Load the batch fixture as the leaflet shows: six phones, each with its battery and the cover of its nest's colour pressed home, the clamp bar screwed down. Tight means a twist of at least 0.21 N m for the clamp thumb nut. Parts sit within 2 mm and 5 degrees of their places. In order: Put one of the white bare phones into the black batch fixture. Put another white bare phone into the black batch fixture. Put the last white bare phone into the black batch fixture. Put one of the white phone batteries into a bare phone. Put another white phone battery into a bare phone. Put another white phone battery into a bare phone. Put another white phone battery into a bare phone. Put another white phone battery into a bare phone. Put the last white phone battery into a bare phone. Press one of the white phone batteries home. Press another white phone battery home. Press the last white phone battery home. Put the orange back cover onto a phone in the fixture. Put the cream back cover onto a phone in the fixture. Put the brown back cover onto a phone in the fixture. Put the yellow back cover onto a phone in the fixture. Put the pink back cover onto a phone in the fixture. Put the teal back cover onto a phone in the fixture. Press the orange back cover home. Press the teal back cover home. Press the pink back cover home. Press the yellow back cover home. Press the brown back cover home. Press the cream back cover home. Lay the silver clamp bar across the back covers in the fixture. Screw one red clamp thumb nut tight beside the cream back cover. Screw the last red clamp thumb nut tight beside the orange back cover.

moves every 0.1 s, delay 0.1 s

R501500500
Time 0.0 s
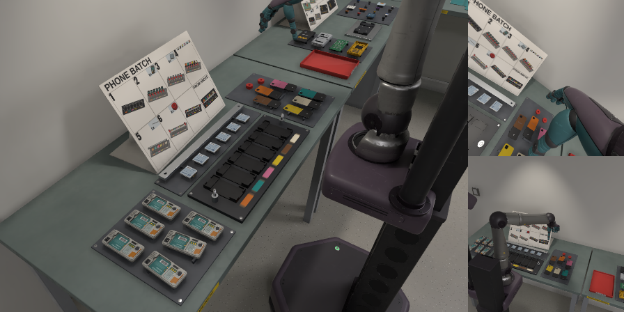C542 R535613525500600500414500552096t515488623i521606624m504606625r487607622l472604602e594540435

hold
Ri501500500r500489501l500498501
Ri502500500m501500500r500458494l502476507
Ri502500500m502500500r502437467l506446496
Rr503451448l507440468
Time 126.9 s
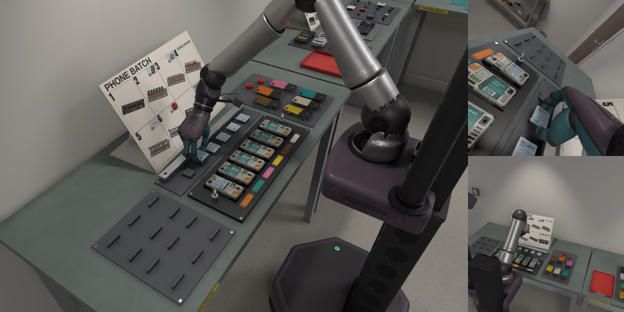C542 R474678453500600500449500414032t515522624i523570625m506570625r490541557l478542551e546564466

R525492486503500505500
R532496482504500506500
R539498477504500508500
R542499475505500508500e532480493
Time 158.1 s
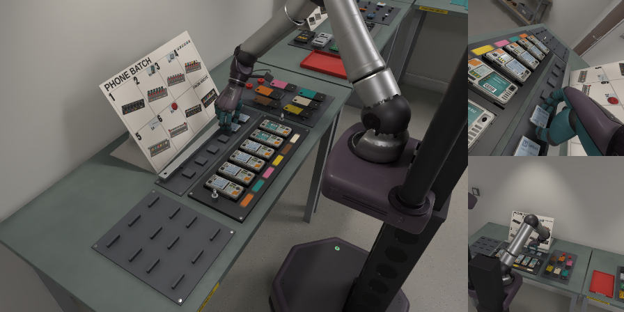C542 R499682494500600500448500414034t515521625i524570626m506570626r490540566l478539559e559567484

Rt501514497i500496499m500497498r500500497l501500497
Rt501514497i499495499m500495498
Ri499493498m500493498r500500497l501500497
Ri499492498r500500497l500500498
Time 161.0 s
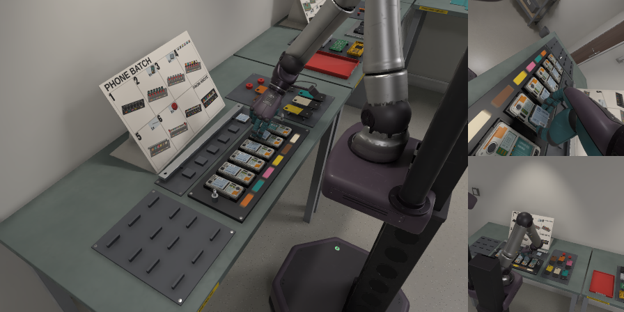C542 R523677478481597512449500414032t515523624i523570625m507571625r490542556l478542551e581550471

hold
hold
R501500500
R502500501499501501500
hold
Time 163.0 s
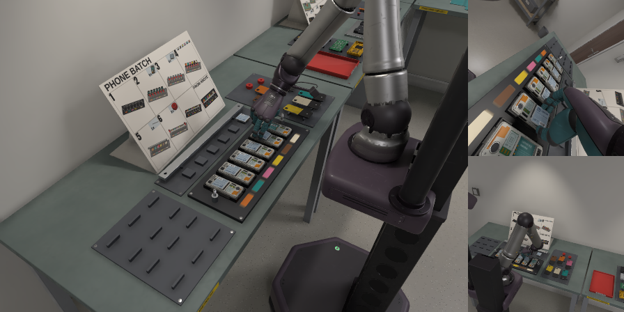C542 R524677479480597511448499415032t515523624i523570625m507571625r490542556l478542551e581551472

hold
hold
hold
R501500500
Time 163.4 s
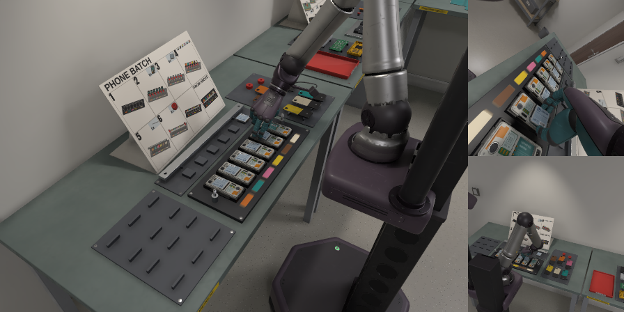C542 R524677478480597511449499414032t515523624i523570625m507571625r490542556l478542551e580551472

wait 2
Rt501506499i500496499m500497499
Rt499500500i500499500m500499500
Rt500498500i500502500m500502500
Rt500497500i500505500m500505500
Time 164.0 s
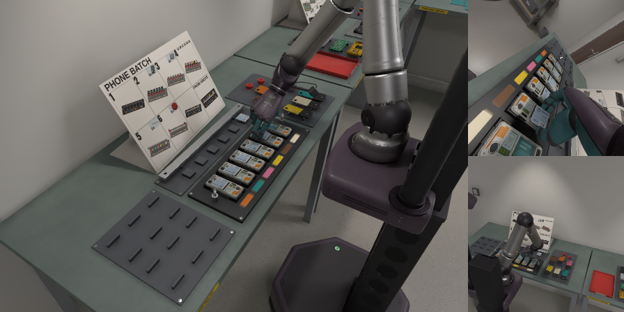C542 R524678479480597511449499414034t515521624i524571625m507571625r490542556l478542551e580551472

Rt500495500i500507500m500506500r500499502l500499501
Rt500496500i500504500r501497503l501497503
Rr500499506l500499504
Rr500500504l500499503
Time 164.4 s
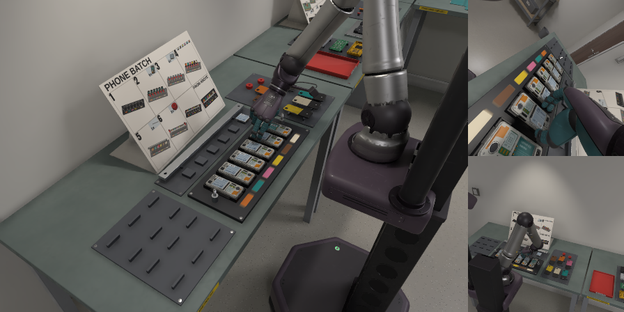C542 R524678479480597511449499414045t515517624i524577625m507577625r490540559l478540553e580551472

Rr500500503l500499505
Rr500500502
Rr500500502l501500504
Rr500500502
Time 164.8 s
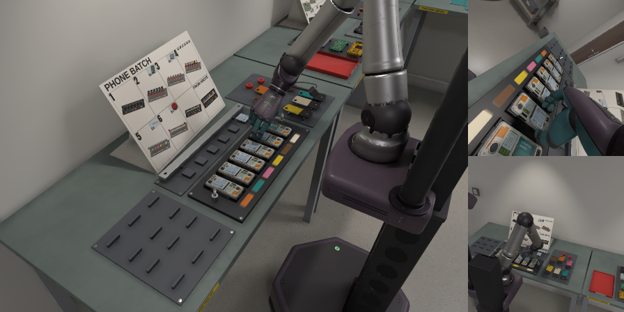C542 R524678479480597511449499414045t515516624i524577625m507577625r490540563l478539558e580551472

Rr500500502
Rr500500502
R501499499
R501496499
R501492499
R498489504500500499500
R495489509499500498500
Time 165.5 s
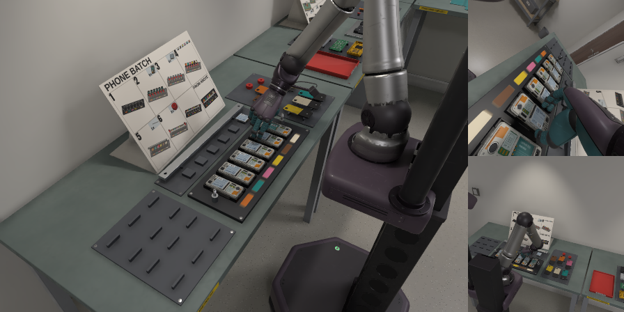C542 R524677478480597511449499414045t515516624i524577625m507577625r490540566l479539560e581550471

R491492518498500496500
R487496526497500495500
R481500535496500494500
R477503543496500492500
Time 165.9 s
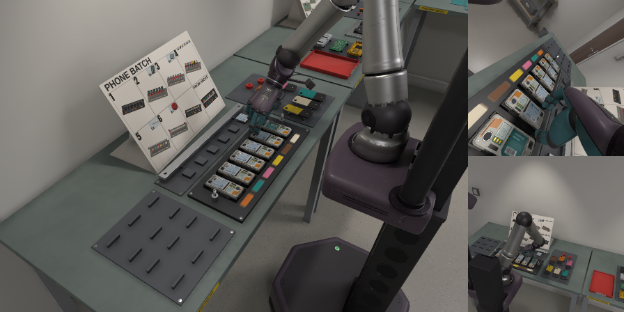C542 R521674483484598509449499414045t515516624i524577625m507577625r490540566l479539560e579551471

R473504545495500492500
R473504544496500491500
R476503538496501492500
R481502532497501493500
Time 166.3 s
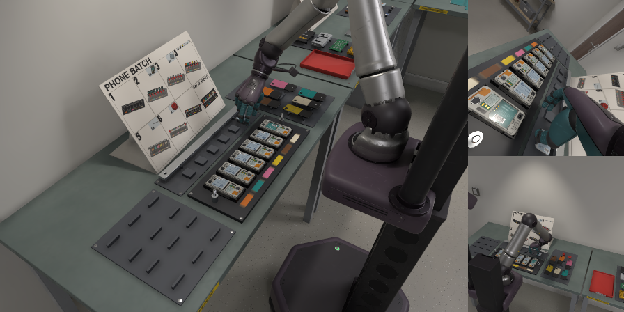C542 R513675497492600504449499414045t515516624i524577625m507577625r490540566l479539560e571559480

R486504524498500495500
R490507518499500497500
R495511511
R498514506
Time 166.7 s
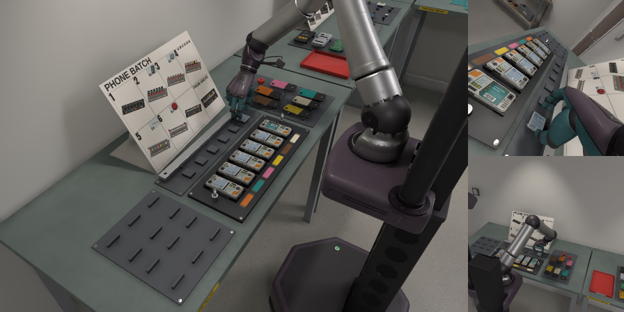C542 R508677506499600501449500414045t515516624i524577625m507577625r490540566l479539560e565565486

R500514502500500500500
R501513500
R501508500
hold
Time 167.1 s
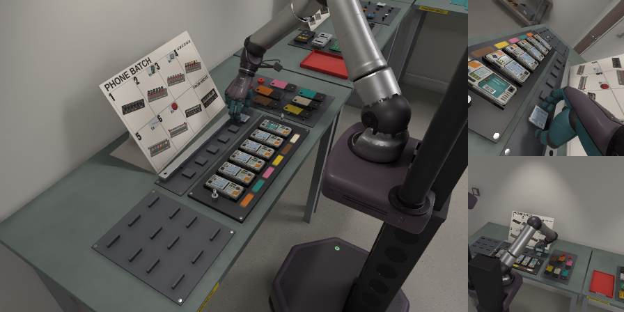C542 R507681508500600500448500414045t515516624i524577625m507577625r490540566l479539560e563569488

hold
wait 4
Rt500505500i500495500m500495500
hold
Rt500505500i500495500m500495500
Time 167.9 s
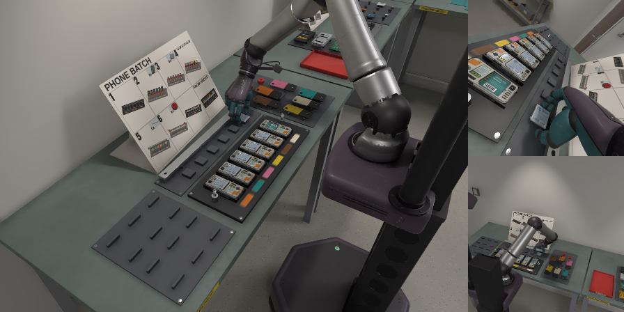C542 R507682508500600500448500414043t515517624i524575626m507576625r490540566l479539560e563569489

Rt500504500i500495500m500495500
Rt500504500i500495500m500495500
Rt500501500i500499500m499500500
Rt501506499i500498499m500499499r500500499l500500499
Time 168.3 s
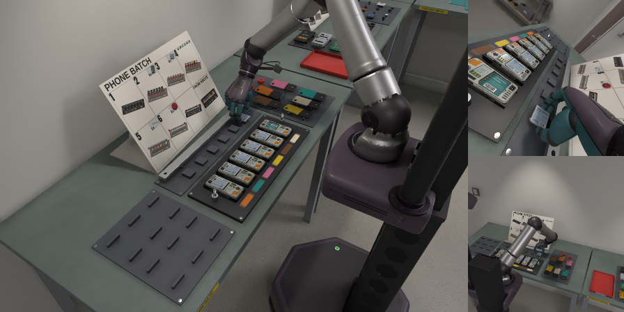C542 R507682508500600500448500414034t515521625i524570626m507570626r490540566l479539560e563569489

Rt501512498i499496499m500497499r500500497l500500497
Rt501514497i499494498m500494498
Rr500500497l501500497
Rt501513497i499492498m500493498r500500497l501501498
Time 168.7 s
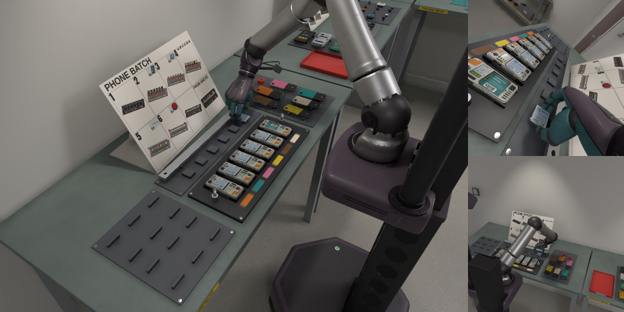C542 R507682508500600500448500414033t515523624i523570625m507571625r490540563l479539557e563569489

Rl501501498
Rr500500497l500500498
hold
Rr500501497l500500498
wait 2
R500496499r500501498l500501499
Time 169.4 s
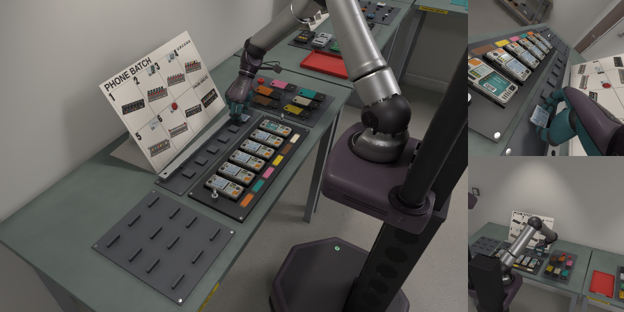C542 R507682508500600500448500414032t515523624i523570625m507570625r490541558l479540553e563569489

R500492500
R500487499e499494493
R502484498m499493498r499501499l500501499
R507483494501500501500
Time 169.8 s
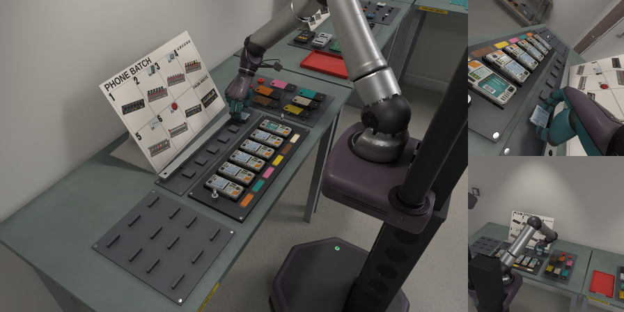C542 R507680508500600500448500414032t515523624i523570625m507570625r490542556l479541552e563568488

R513485490501500503500
R521490486502500505500
R528496483503500506500
R535499479505500507500
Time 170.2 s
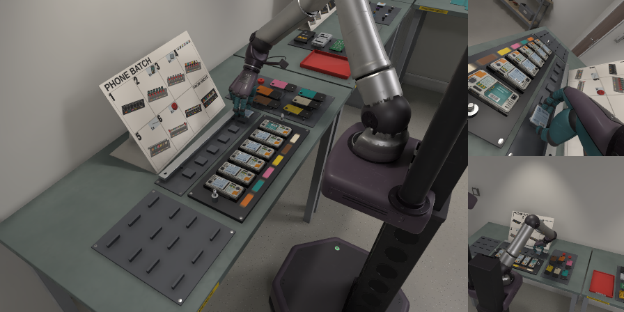C542 R511676505496600502448500414032t515523624i523570625m506570625r490542556l478542551e566563484

R540499476506500509500
R541499476505500509500
R538499478505500508500
R533500482504500507500
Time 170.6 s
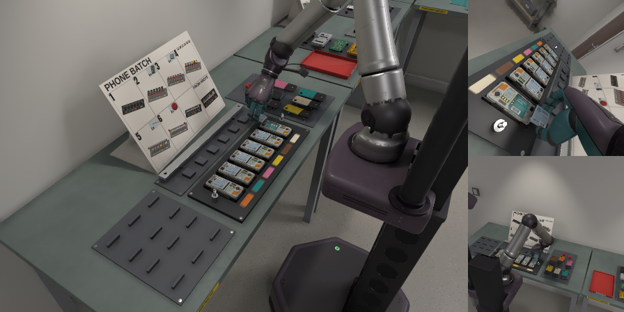C542 R523675498487599508448500414032t515522624i523570625m506570625r490542556l478542551e576556479

R527501485503499505500
R519504489
R511505493501500502500
R505505496
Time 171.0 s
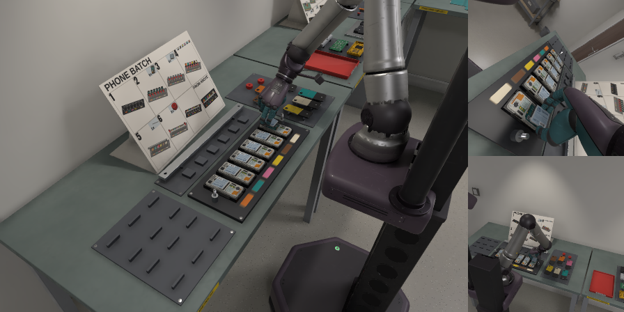C542 R531676493481598511449500414032t515522624i523570625m506570625r490542556l478542551e583552476

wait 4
R501499500
hold
hold
R501500498
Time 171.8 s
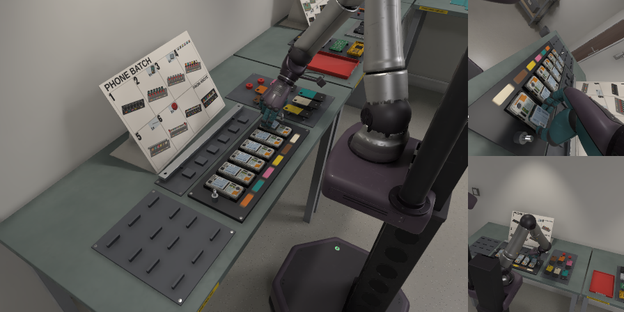C542 R532677493481597512449500414032t515522624i523570625m506570625r490542556l478542551e584553476

R502500497501499500500
hold
hold
R501500499500500500500t500514497i500493499r500501500
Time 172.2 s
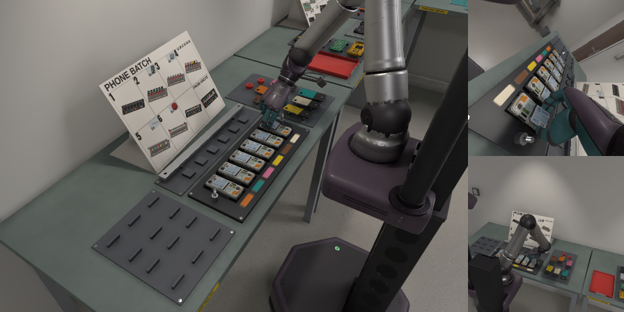C542 R532677492481597512449501414032t515522624i523570625m506570625r490542556l478542551e584552476

hold
R501500499
hold
hold
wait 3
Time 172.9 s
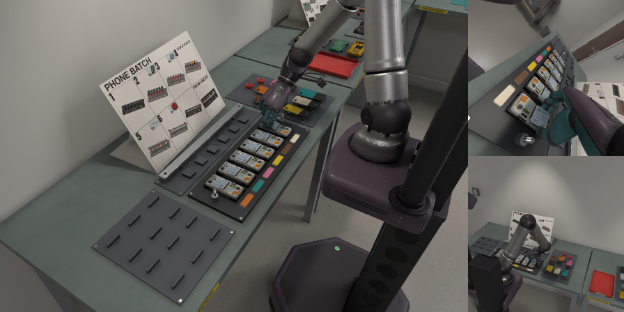C542 R532677492481597512449501414032t514523624i524570625m506570625r490543556l478542551e584552476

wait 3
Rt501507499i499497499m500497499
Rt499500500i500499500m500499500
Rt500498500i500502500m500502500
Rt500496500i500504500m500504500
Rt501495500i500507500m500506500r500499502l500499501
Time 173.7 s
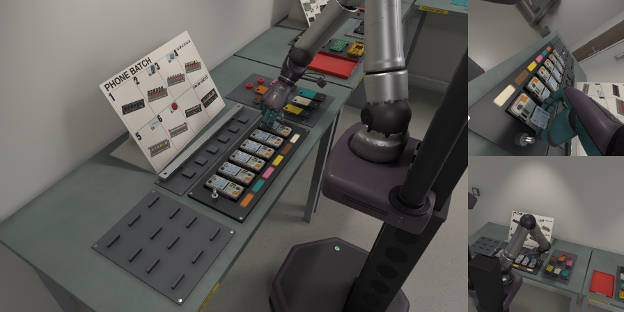C542 R532677492481597512449501414036t514520625i524571625m506572625r490543556l478542551e584552476

Rt501496500i500505500r500500504l500500503
Rt501498500r500499505l500499504
Rr500499503l501497504
Rr500497504l501498505
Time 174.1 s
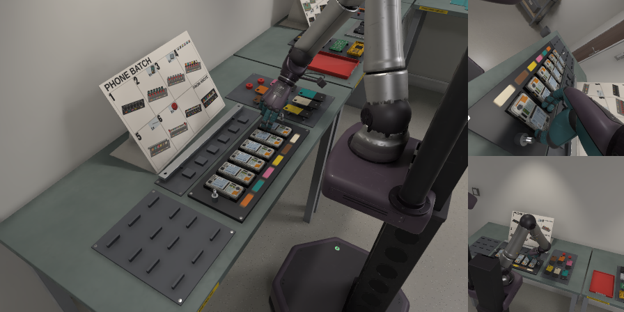C542 R532677492481597512449501414045t515516624i524577625m506577625r490542560l478541555e584552476

Rt500501500
Rr500499503
Rr500500502l500500501
Rr500500502
hold
R501499499
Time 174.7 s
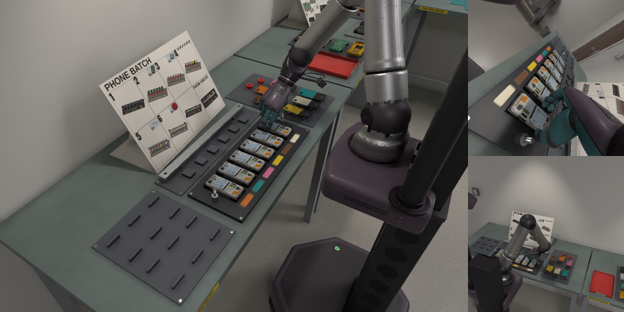C542 R532677492481597512449501414045t515517625i524577625m506577625r490540566l478539559e584552476

R501496499
R501492499500500499500
R501488499499500498500
R501485498497500495500
R502483499495501492500
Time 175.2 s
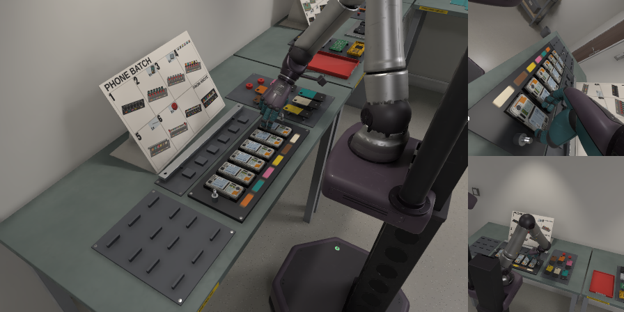C542 R532675492482598512449501414045t515517625i524577625m506577625r490540566l478539559e584551474

R502482499493501489500
R502483499493501489500
R501485498493500490500
R502489498495500492500
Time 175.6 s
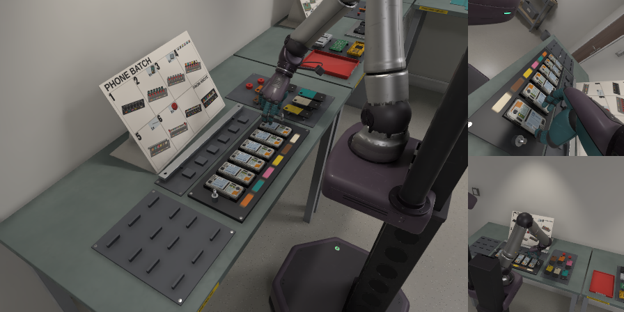C542 R533670491492599506448500414045t515517625i524577625m506577625r490540566l478539559e583550471

R502492498496500494500
R502495498
hold
hold
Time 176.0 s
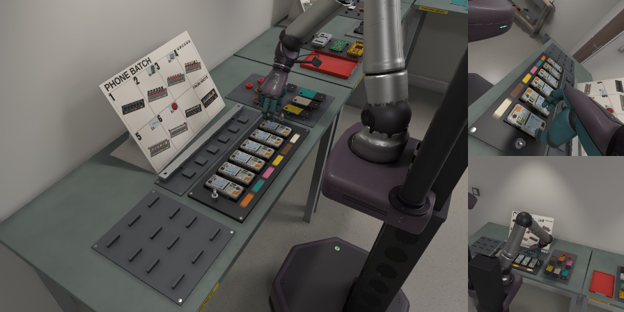C542 R533667491499600500448500414045t515517625i524577625m506577625r490540566l478539559e581550470

hold
hold
Rt516506500i501511500m500505501r500500502
Rt542528493i502533495m500520503r500500516l501498505
Rt551549477i502554481m499544498r497526548l497507529
